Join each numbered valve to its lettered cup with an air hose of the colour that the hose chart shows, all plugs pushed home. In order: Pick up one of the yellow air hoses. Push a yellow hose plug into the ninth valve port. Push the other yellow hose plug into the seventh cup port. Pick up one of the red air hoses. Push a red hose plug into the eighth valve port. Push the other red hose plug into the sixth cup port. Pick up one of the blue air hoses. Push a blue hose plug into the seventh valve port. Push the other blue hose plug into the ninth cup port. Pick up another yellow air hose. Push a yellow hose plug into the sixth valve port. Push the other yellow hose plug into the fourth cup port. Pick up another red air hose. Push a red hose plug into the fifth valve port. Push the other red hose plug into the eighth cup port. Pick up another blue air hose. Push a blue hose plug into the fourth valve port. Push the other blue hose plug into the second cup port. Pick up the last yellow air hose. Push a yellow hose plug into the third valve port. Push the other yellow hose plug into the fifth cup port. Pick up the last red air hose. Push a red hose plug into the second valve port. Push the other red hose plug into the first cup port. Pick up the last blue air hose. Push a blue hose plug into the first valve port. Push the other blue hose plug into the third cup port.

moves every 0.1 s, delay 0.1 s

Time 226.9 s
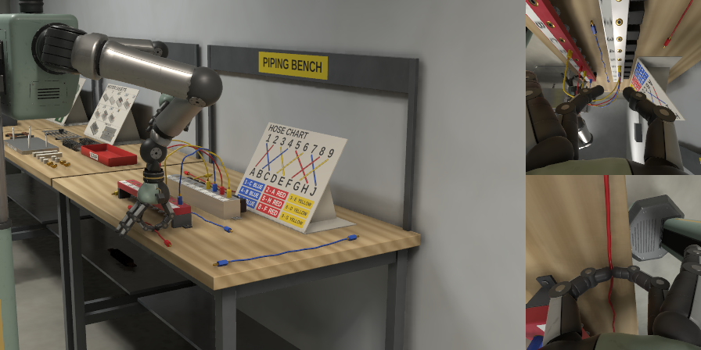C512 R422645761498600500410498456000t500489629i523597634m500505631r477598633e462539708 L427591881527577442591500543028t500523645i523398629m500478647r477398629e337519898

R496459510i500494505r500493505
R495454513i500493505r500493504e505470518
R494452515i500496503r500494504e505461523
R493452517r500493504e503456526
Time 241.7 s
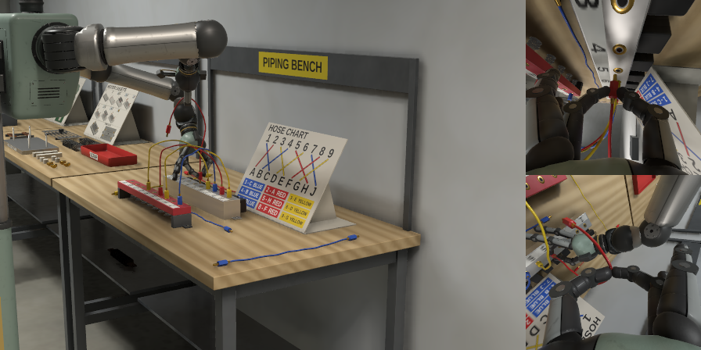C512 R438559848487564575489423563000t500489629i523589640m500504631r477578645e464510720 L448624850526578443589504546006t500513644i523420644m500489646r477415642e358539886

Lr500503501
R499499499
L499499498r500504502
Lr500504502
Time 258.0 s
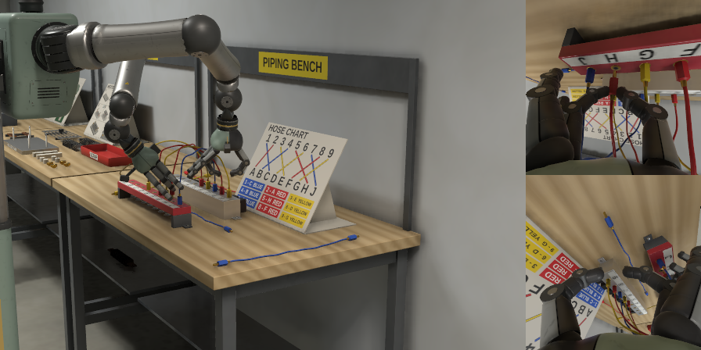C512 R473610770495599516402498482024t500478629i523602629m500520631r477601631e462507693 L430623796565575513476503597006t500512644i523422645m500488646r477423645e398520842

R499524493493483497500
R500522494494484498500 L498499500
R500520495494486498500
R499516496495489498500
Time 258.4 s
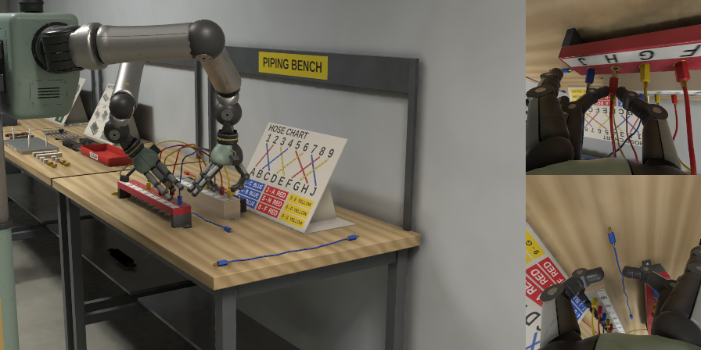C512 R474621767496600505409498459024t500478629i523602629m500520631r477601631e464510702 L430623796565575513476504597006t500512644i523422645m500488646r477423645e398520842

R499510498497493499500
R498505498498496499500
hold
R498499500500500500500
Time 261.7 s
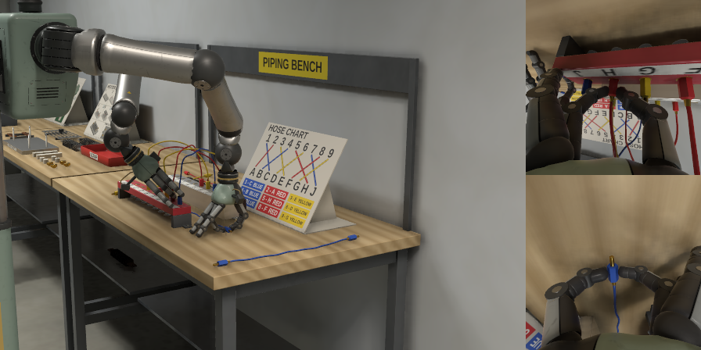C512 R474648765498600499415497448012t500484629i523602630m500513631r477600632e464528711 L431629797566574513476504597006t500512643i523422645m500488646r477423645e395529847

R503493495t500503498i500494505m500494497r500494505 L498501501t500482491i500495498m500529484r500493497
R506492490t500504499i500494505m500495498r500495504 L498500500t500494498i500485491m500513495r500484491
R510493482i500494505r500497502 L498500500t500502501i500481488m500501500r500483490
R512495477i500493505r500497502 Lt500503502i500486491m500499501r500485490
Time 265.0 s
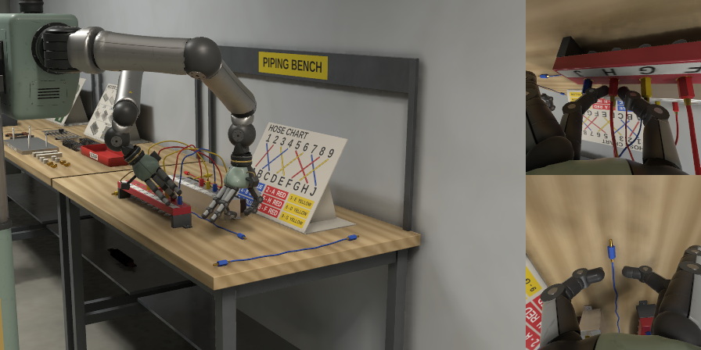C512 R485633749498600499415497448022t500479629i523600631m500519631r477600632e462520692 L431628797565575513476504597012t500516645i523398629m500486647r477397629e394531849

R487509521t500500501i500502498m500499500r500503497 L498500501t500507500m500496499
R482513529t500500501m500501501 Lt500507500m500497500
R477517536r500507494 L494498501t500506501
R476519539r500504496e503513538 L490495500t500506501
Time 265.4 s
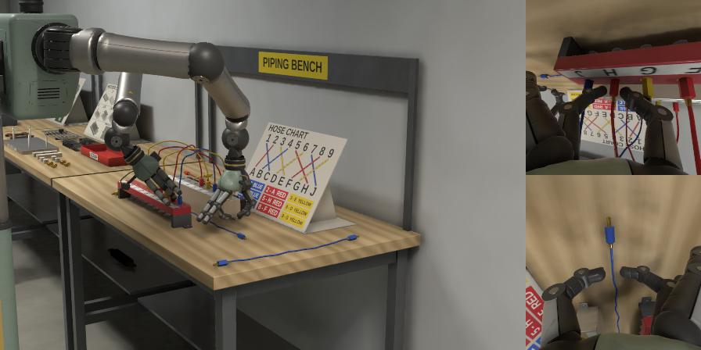C512 R479638759497600499415497448019t500480629i523603629m500517630r477599633e463523699 L431628796565575513476504597019t500519644i523398629m500483646r477397629e394531849

R478519534m500501500r500504496e501513535 L484488498500501500500
R483517525r500501499 L481481496500502499500t500507501m500496501e505492491
R489515514 L481472495500503499500t500504501m500495501e511473484
R495511506t500502500m500498500 L483463497501505500500t500501500m500496500e512453483
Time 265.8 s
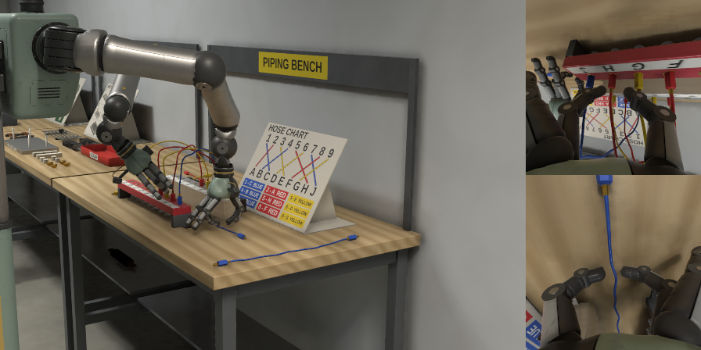C512 R471646772497600498415497448020t500480629i523603629m500518631r477603629e464529713 L424623796566574511478505597027t500525645i523398629m500481647r477397629e395530847

R497508502t500506500m500495500 L486455499501507500500t500498500m500498500e506440490
R498504501 L490451502501508500500e495448510
Rt500504500m500495500 L493451505501508500500
Rm500495500 L495453510501509500500
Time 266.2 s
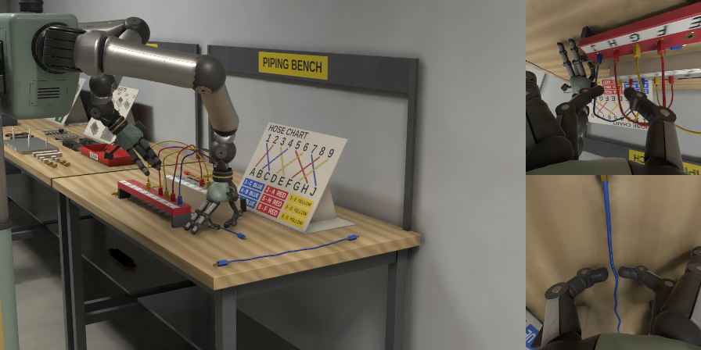C512 R470649773498600499415498448011t500485628i523603629m500514630r477603629e463531716 L419603795567574505489504599029t500525645i523398629m500478647r477397629e397508843

Rt500502500m500495500 L498461517501511501500
R498502499t500502501m500495501 L501469523500513501500
Rt500503501m500496501 L504478528500513500500
Rt500503501m500496501 L506485531500512499500
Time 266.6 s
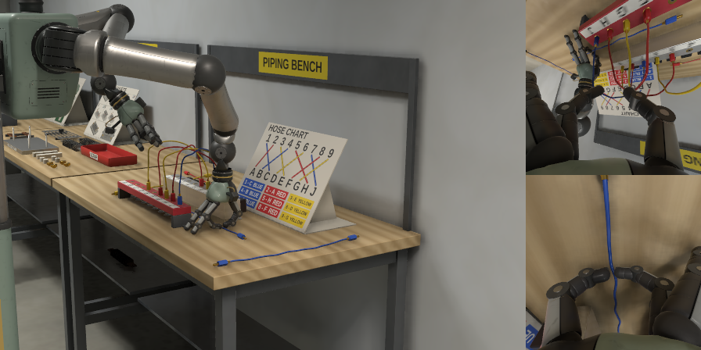C512 R470649774498600499415498448003t500487628i523603629m500508630r477603629e463531716 L420588803566575495505503600028t500524645i523398629m500478647r477397629e381498869

Rt500504501m500496501 L507489532500512500500
Rm500495501 L509488537500514500500e421516544
Rt500504500m500495500 L511487545500517500500e419512534
Rt500500499m500499499 L511488550500519499500e428509522
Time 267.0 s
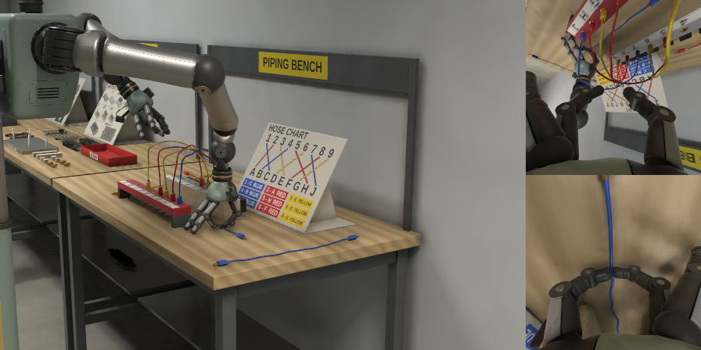C512 R470649774498600499415498448000t500489629i523603629m500505631r477603629e463531716 L423582818563575482525502597028t500524645i523398629m500478647r477397629e349505893

Rt500503498i500497502m500495497r500498502 L509491551500519499500
R499501498t500504498i500494505m500493496r500494505 L504498550501518500500
R499497498i500494505 L501502550501518500500
R499488498i500494505r500494505 L497507550501518500500
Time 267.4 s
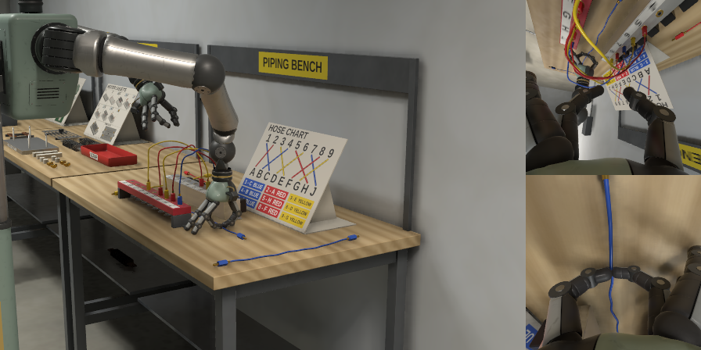C512 R470649774498600499415497448000t500489629i523599632m500505631r477599632e463531716 L426580841557575466550501586028t500524645i523398629m500478647r477397629e323508900

R500477499i500494505r500494505 L495509550501518500500
R501467497i500493505r500494505 L494510549501518501500e501498501
R503462492i500493504r500494504 L494510549501517501500e510495500
R509465482i500493504r500496503 L495510549501517500500e518494499
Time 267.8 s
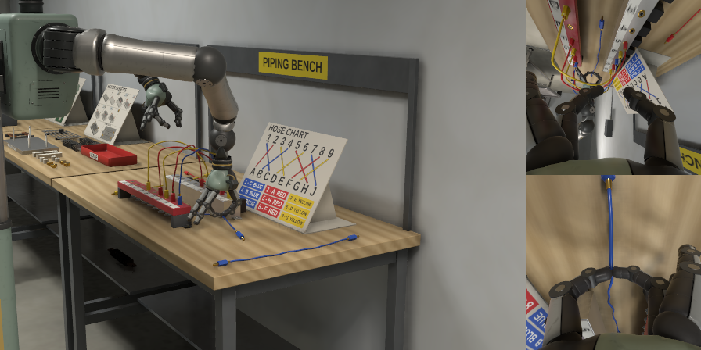C512 R470638773498600499415498448000t500489629i523591638m500505631r477592638e464526713 L424584863545576453572501570028t500524645i523398629m500478647r477397629e317509900

R515471473i500493504r500497502 L495511549501517500500
R520480464i500493504r500497502 L496510543501516500500
R525486457i500493504r500499501 L497508537501514500500
R527489453i500494503r500499500 L497505528501510501500
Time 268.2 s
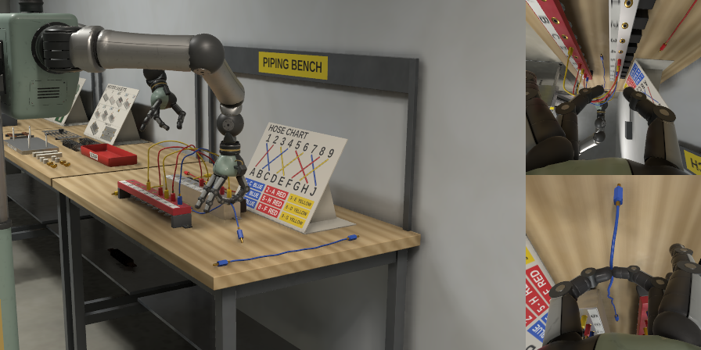C512 R478627760498600499415497448000t500489629i523583643m500505631r477588641e464518701 L422589884532576444587500550028t500524645i523398629m500478647r477397629e326507900

R527489452 L498502517501506501500
R525490452r500501499e492491472 L498500507501503500500
R526489453 L498500502
R526489454r500505497
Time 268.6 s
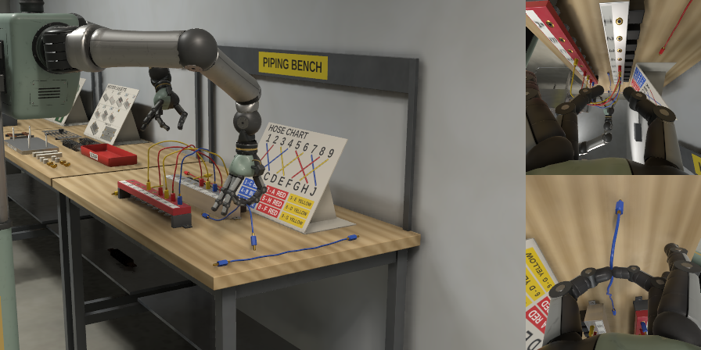C512 R490622740497600499415497448000t500489629i523578645m500505631r477584643e460515685 L421590891527577442591500542028t500524645i523398629m500478647r477397629e334505898

R526490454
R525489457
R522488462
R512486477
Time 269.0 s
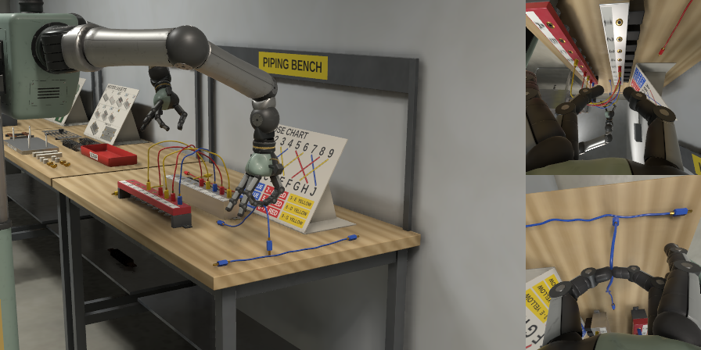C512 R503617719497600499415497448000t500489629i523578645m500505631r477588640e455513674 L421591891527577442591500542028t500524645i523398629m500478647r477397629e335505898

R501484496
R490481516500500499500
R481479532
R476476540e506489513
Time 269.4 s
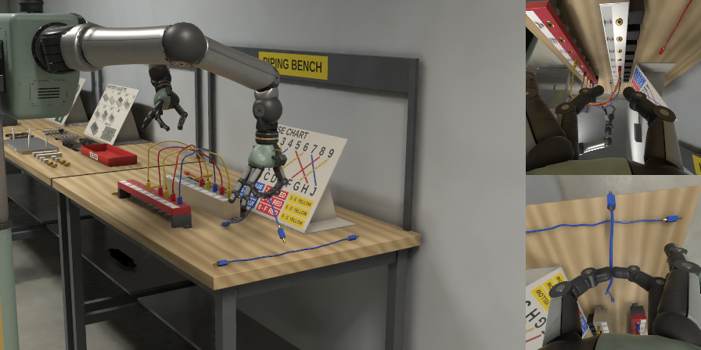C512 R501611721498600500415498448000t500489629i523578645m500505631r477589640e454511672 L421591891527577442591500542028t500524645i523398629m500478647r477397629e335505898

R476473541i500499500e507485517
R476471539e507483519
R477469537500501500500e506479520
R476468537500503500500e505476521
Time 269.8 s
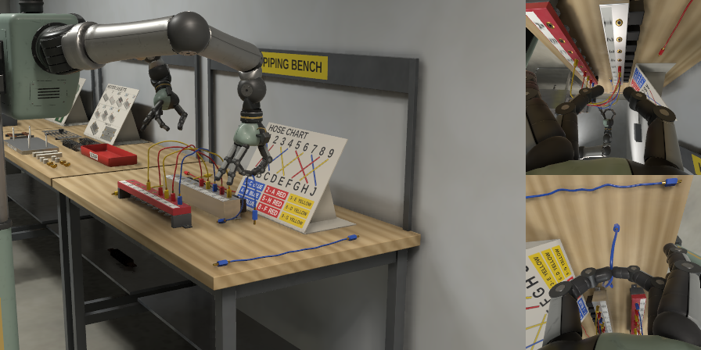C512 R491599739499600499415499448000t500489629i523577645m500505631r477589640e456506678 L421591891527577442591500542028t500524645i523398629m500478647r477397629e335505898

R475469537500504500500e504473524
R474472539501505500500e504477528
R473474541501507500500e503476532
R472477542500508500500e503478535
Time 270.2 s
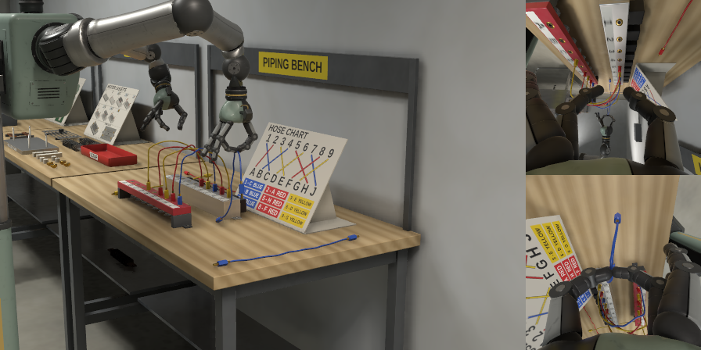C512 R480586756500600500411500454000t500489629i523577645m500505631r477589640e458495687 L421591891527577442591500542028t500524645i523398629m500478647r477397629e335505898

R472479542500508500500e502480536
R473482538501508500500e498477535
R476484532501508500500
R482488522500507500500
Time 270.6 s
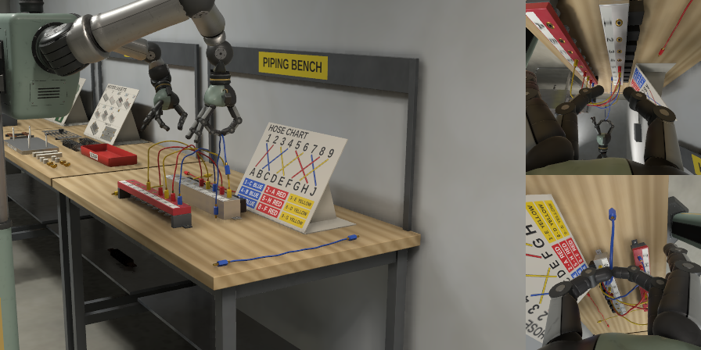C512 R468577775500600500406500467000t500489629i523577645m500505631r477589640e458483705 L421591891527577442591500542028t500524645i523398629m500478647r477397629e335505898

R489493514500505501500
R495496506
hold
R499499498501500500500
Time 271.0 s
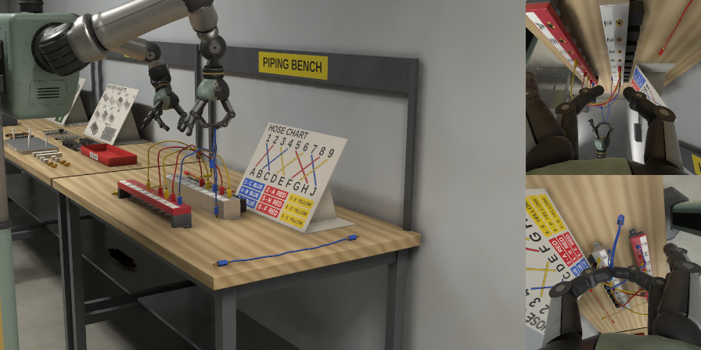C512 R465575779500600499404500471000t500489629i523577645m500505631r477589640e458482709 L421591891527577442591500542028t500524645i523398629m500478647r477397629e335505898

hold
hold
hold
R500500499
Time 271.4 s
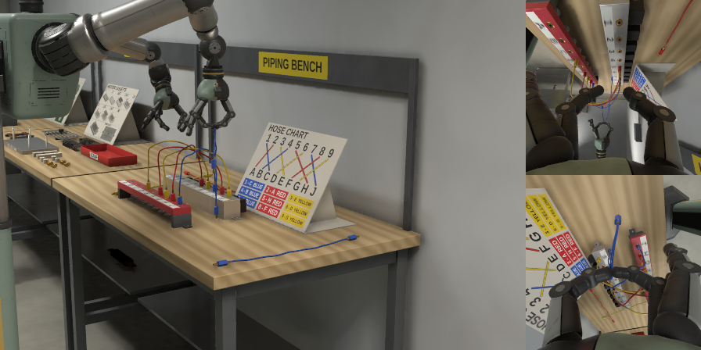C512 R465575779500600500404500472000t500489629i523577645m500505631r477589640e458482708 L421591891527577442591500542028t500524645i523398629m500478647r477397629e335505898

L500499498
R500500498
hold
hold
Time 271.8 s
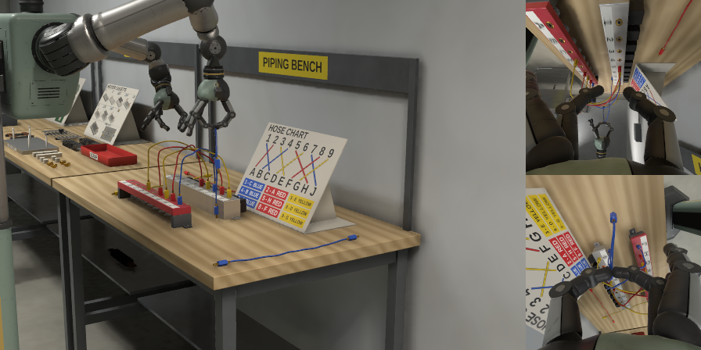C512 R465575779500600500404500472000t500489629i523577645m500505631r477589640e458482708 L421591891527577442591500542028t500524645i523398629m500478647r477397629e335505898

hold
hold
hold
hold
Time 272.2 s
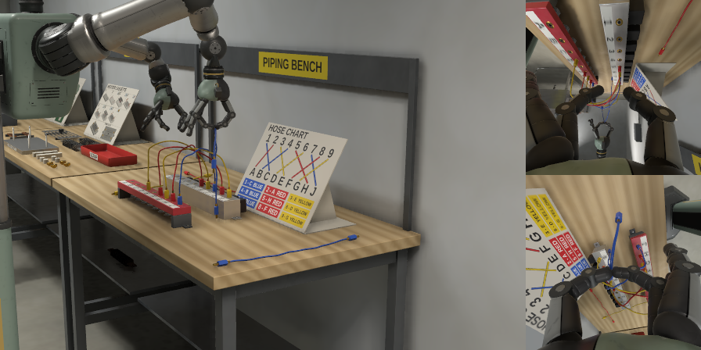C512 R465575779500600500404500472000t500489629i523577645m500505631r477589640e458482708 L421591891527577442591500542028t500524645i523398629m500478647r477397629e335505898

hold
hold
hold
hold
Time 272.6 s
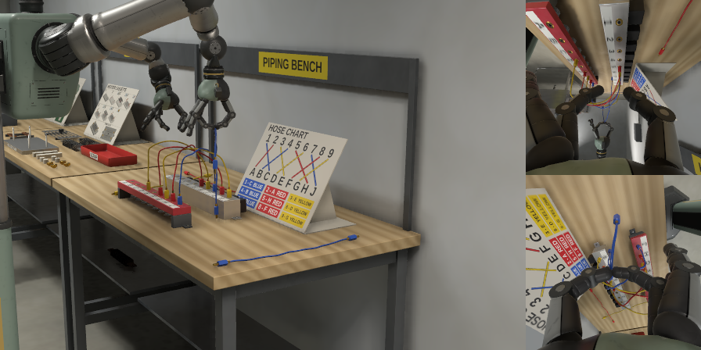C512 R465575779500600500404500472000t500489629i523577645m500505631r477589640e458482708 L421591891527577442591500542028t500524645i523398629m500478647r477397629e335505898

hold
hold
hold
hold
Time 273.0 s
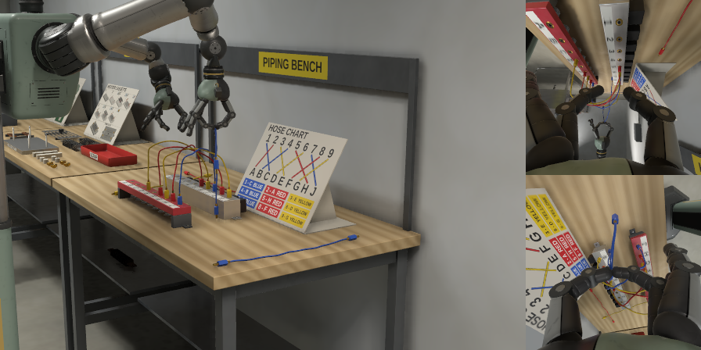C512 R465575779500600500404500472000t500489629i523577645m500505631r477589640e458482708 L421591891527577442591500542028t500524645i523398629m500478647r477397629e335505898

hold
hold
hold
hold
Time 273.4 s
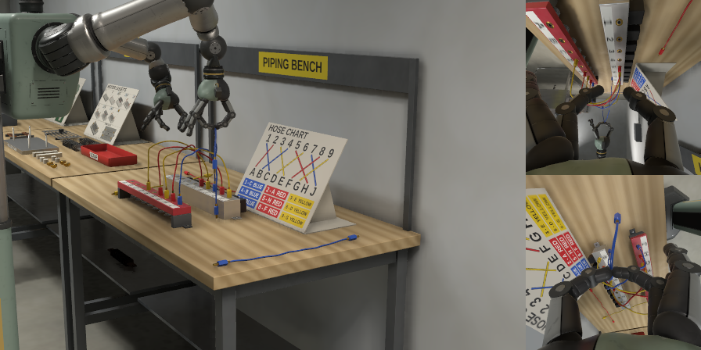C512 R465575779500600500404500471000t500489629i523577645m500505631r477589640e458482708 L421591891527577442591500542028t500524645i523398629m500478647r477397629e335505898

hold
hold
hold
hold
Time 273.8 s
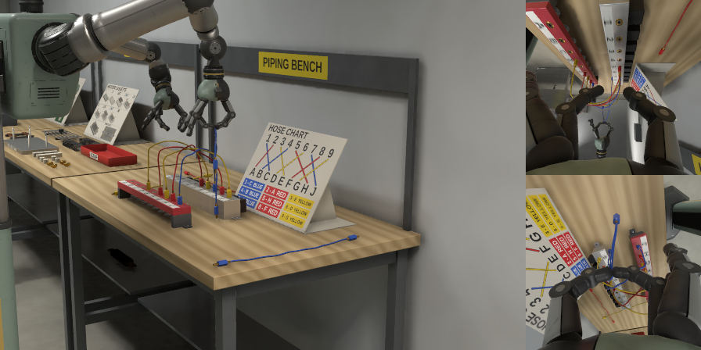C512 R465575779500600500404500471000t500489629i523577645m500505631r477589640e458482708 L421591891527577442591500542028t500524645i523398629m500478647r477397629e335505898

hold
hold
hold
hold
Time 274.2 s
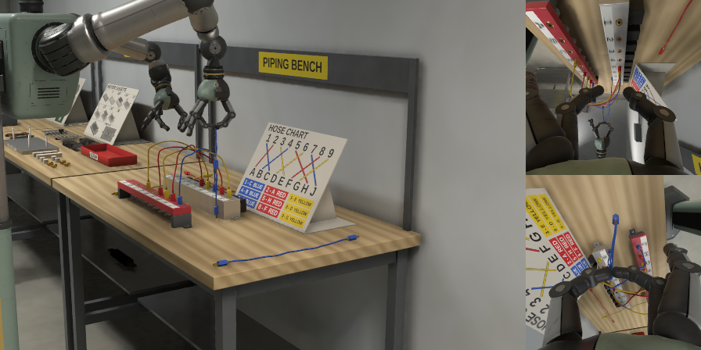C512 R465575779500600500404500471000t500489629i523577645m500505631r477589640e458482708 L421591891527577442591500542028t500524645i523398629m500478647r477397629e335505898

hold
hold
hold
hold
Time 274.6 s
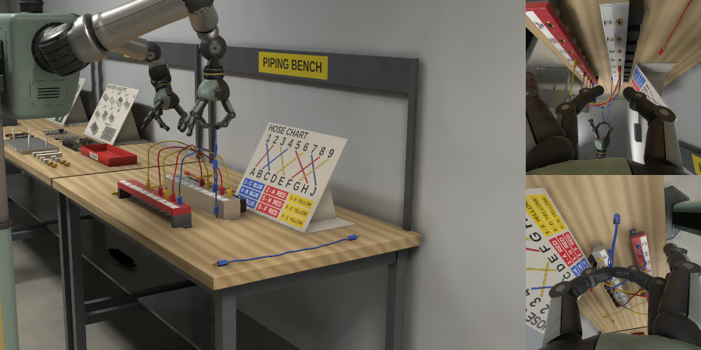C512 R465575779500600500404500472000t500489629i523577645m500505631r477589640e458482708 L421591891527577442591500542028t500524645i523398629m500478647r477397629e335505898

hold
hold
hold
hold
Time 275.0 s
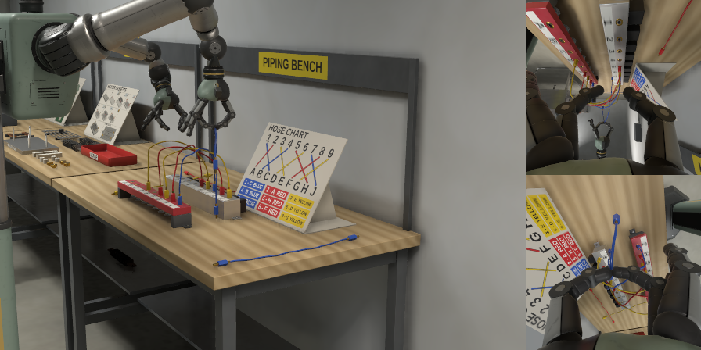C512 R465575779500600500404500472000t500489629i523577645m500505631r477589640e458482708 L421591891527577442591500542028t500524645i523398629m500478647r477397629e335505898

R500499501 L501503495
R501499505 L504508490
R501499509 L509517483
R502498511 L513524477
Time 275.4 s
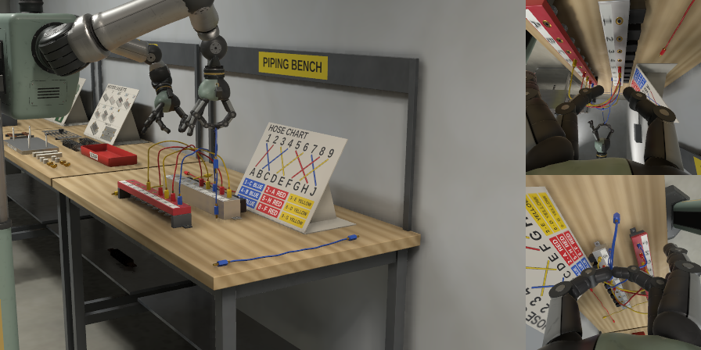C512 R465575781500600500404500472000t500489629i523577645m500505631r477589640e458482709 L422593888527577442591500542028t500524645i523398629m500478647r477397629e335506898

R503498512 L516531472
R503498512 L518534469
R502498510 L517532471
R501498506 L514528475
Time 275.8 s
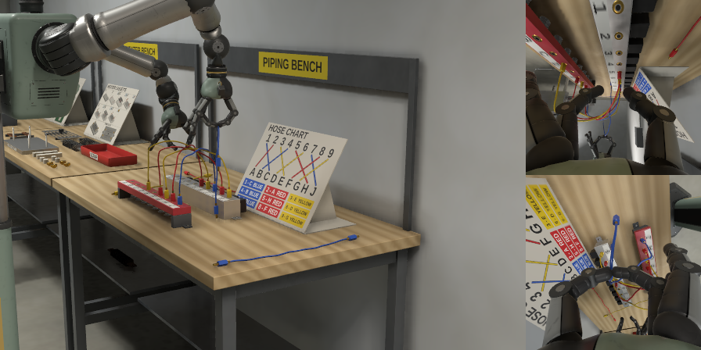C512 R467575786500600500404500471000t500489629i523577645m500505631r477589640e458482715 L430608876527577442591500542028t500524645i523398629m500478647r477397629e342514897

R499498502 L510519481
R499496499 L505511487
R499493499 L501505494
R499490499e497493503
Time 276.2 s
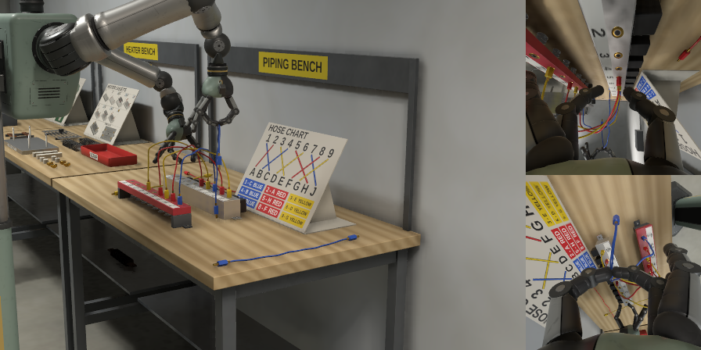C512 R467574788500600500404500471000t500489629i523577645m500505631r477589640e458482716 L434616870527577442591500542028t500524645i523398629m500478647r477397629e347521895

R499487498e494487503
R500484497500501500500e492483501
R500480495500502500500e492485499
R501475493500503500500
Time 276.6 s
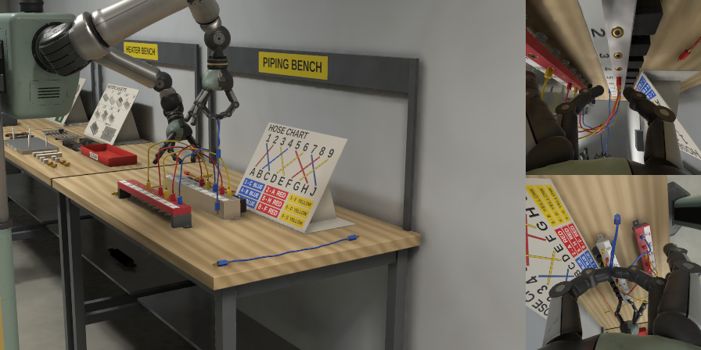C512 R467568787500600500404500473000t500489629i523577645m500505631r477589640e455476716 L434616870527577442591500542028t500524645i523398629m500478647r477397629e347521895

R502471490500504501500e492486494
R503467488500506501500e487479494
R504464487499508501500e486478494
R503461488499508502500e484478497
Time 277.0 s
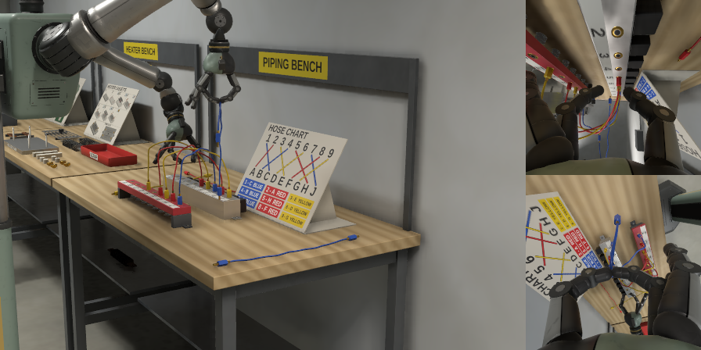C512 R469555783499600500402499480000t500489629i523577645m500505631r477589640e451469712 L434616870527577442591500542028t500524645i523398629m500478647r477397629e347521895

R503462491500510503500e483477501
R503463495500511504500e482478507
R502464501499513504500e482479515
R501467506499514505500e483482521
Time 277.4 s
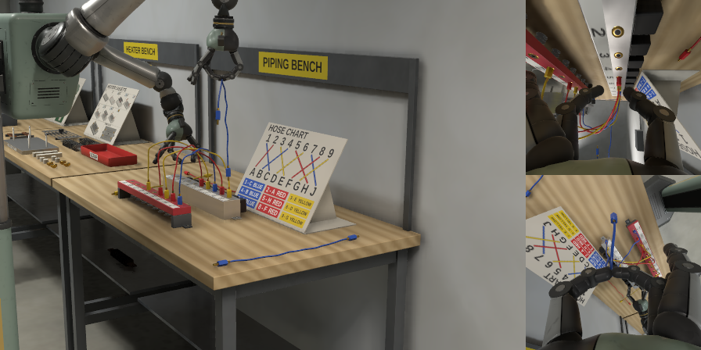C512 R470538780494600501400494495000t500489629i523577645m500505631r477589640e443459710 L434616870527577442591500542028t500524645i523398629m500478647r477397629e347521895

R500469513500514506500e484485527
R499472520501515506500e487490532
R498475528501515506500e488493537
R497478534501515507500e489498542
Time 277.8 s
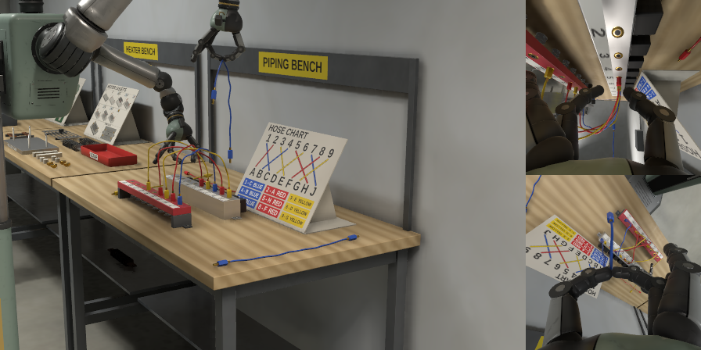C512 R470525788485599503403485518000t500489629i523577645m500505631r477589640e436452720 L434616870527577442591500542028t500524645i523398629m500478647r477397629e347521895

R495481541502516507500e490502544
R494483546503516507500e492508545
R494484549504516507500e493511544
R493485549504516507500e495515540
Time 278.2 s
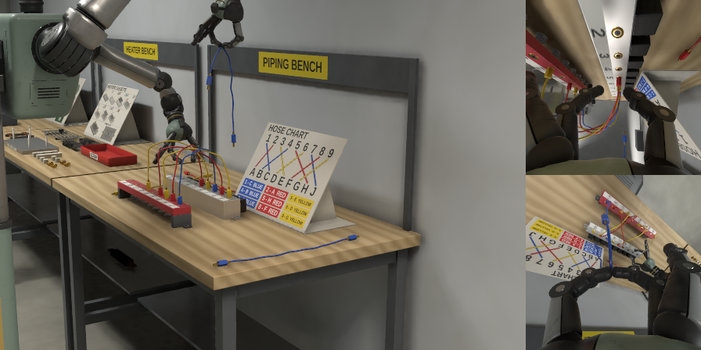C512 R468516810475596512414473542000t500489629i523577645m500505631r477589640e430453742 L434616870527577442591500542028t500524645i523398629m500478647r477397629e347521895

R492487547505516507500e499518535
R490491544506516507500e505520527
R488497540506516507500e511519515 L500499498
R486502536507516507500e517519504
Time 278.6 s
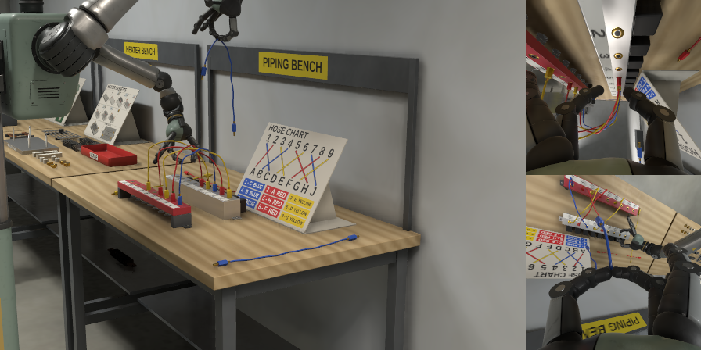C512 R464512829470593523427462557000t500489629i523577645m500505631r477589640e430458752 L434616870527577442591500542028t500524645i523398629m500478647r477397629e347521895

R483508532508516507500e526521490
R480513528508516507500e533524480
R477517524509516507500e539532473
R474522521510516506500
